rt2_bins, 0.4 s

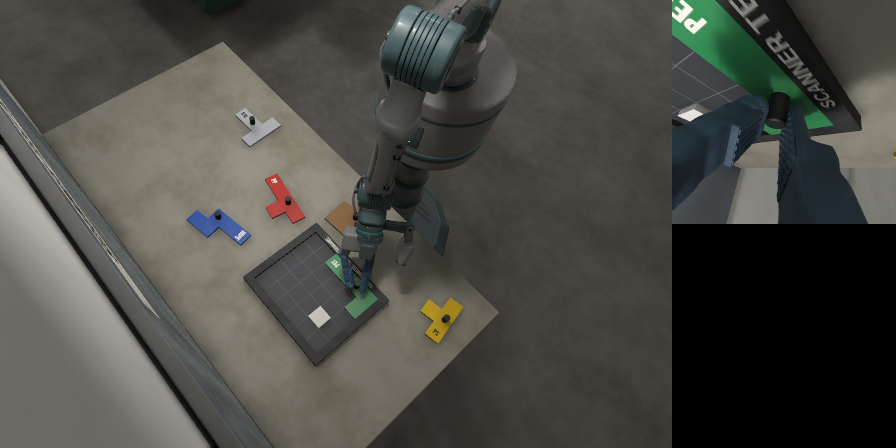R 530 249 38, 46 42 -78, -64 77 3, 14. Base. Camera 878 430 1103, -35 -29 -89, -74 67 7

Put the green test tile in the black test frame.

0 128 128 127 128 128 128 182 128 128 128
